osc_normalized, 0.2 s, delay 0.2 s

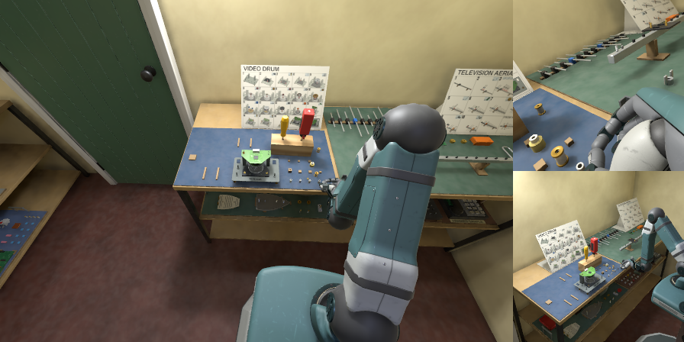R 535 -7 23, 66 51 -56, 59 -81 -4, 0, tips 18 39 106, 19 51 108, 7 44 68. Base. Head 10 53. Camera 13 186 729, 59 11 -80, 18 -98 0

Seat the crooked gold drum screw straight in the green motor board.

[-0.002, 0.009, 0.055, -0.015, 0.046, 0.014, 0.89, -0.001, -0.087, 0.077, -0.020, 0.102, 0.075, 0.000, -0.003, 0.014, 0.000, 0.000, 0.000, 0.000, 0.000]
